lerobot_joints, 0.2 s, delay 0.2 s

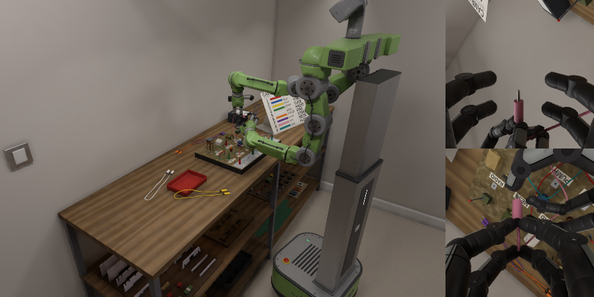R joints -43 45 43 16 24 -130 -50, 577 133 253, 24 -31 -92, -65 65 -39, 2, tips 18 -11 146, 18 7 146, -18 4 147, -18 -7 148. L joints 11 -17 13 97 109 -59 -124, 551 92 215, 76 -64 9, 53 55 -64, 49, tips 19 33 138, 18 -32 138, -18 -33 138, -18 33 137. Torso joints 817. Base. Camera -590 1377 921, 64 -61 -47, -69 -72 0
{"right_j1.pos": -43.1, "right_j2.pos": 44.7, "right_j3.pos": 42.8, "right_j4.pos": 15.6, "right_j5.pos": 23.6, "right_j6.pos": -130.5, "right_j7.pos": -49.7, "right_grip.pos": 1, "right_thumb_x.pos": 18.3, "right_thumb_y.pos": -10.7, "right_thumb_z.pos": 146.2, "right_index_x.pos": 18.4, "right_index_y.pos": 6.9, "right_index_z.pos": 146.1, "right_middle_x.pos": -18.4, "right_middle_y.pos": 4.3, "right_middle_z.pos": 147.5, "right_ring_x.pos": -18.4, "right_ring_y.pos": -7.2, "right_ring_z.pos": 147.5, "left_j1.pos": 11.0, "left_j2.pos": -16.9, "left_j3.pos": 13.1, "left_j4.pos": 97.5, "left_j5.pos": 109.5, "left_j6.pos": -59.4, "left_j7.pos": -123.6, "left_grip.pos": 39, "left_thumb_x.pos": 18.6, "left_thumb_y.pos": 33.1, "left_thumb_z.pos": 138.0, "left_index_x.pos": 18.4, "left_index_y.pos": -31.8, "left_index_z.pos": 137.9, "left_middle_x.pos": -18.4, "left_middle_y.pos": -33.3, "left_middle_z.pos": 137.8, "left_ring_x.pos": -18.4, "left_ring_y.pos": 33.2, "left_ring_z.pos": 137.5, "t1.pos": 817.1, "forward.pos": 0.0, "left.pos": 0.0, "turn_left.pos": 0.0}

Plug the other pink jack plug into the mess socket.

{"right_j1.pos": -42.9, "right_j2.pos": 44.8, "right_j3.pos": 42.6, "right_j4.pos": 15.7, "right_j5.pos": 23.5, "right_j6.pos": -130.2, "right_j7.pos": -49.8, "right_grip.pos": 0, "right_thumb_x.pos": 18.3, "right_thumb_y.pos": -1.7, "right_thumb_z.pos": 142.3, "right_index_x.pos": 18.4, "right_index_y.pos": -6.4, "right_index_z.pos": 140.1, "right_middle_x.pos": -18.4, "right_middle_y.pos": -11.6, "right_middle_z.pos": 139.5, "right_ring_x.pos": -18.4, "right_ring_y.pos": 9.2, "right_ring_z.pos": 139.5, "left_j1.pos": 18.3, "left_j2.pos": -20.4, "left_j3.pos": 12.4, "left_j4.pos": 99.8, "left_j5.pos": 113.7, "left_j6.pos": -68.4, "left_j7.pos": -122.4, "left_grip.pos": 47, "left_thumb_x.pos": 18.6, "left_thumb_y.pos": 37.5, "left_thumb_z.pos": 138.8, "left_index_x.pos": 18.4, "left_index_y.pos": -38.3, "left_index_z.pos": 138.5, "left_middle_x.pos": -18.4, "left_middle_y.pos": -37.7, "left_middle_z.pos": 138.6, "left_ring_x.pos": -18.4, "left_ring_y.pos": 37.6, "left_ring_z.pos": 138.3, "t1.pos": 817.0, "forward.pos": 0.0, "left.pos": 0.0, "turn_left.pos": 0.0}
